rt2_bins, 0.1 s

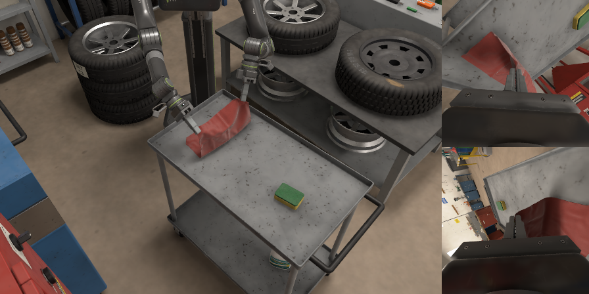R 771 94 934, 51 64 -58, -44 -38 -81, 2. L 582 267 938, 52 -17 -84, 85 22 48, 2. Camera 1772 280 2001, -65 -6 -76, -6 100 -3

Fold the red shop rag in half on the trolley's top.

0 128 128 128 128 128 128 255 128 128 128 128 128 128 246
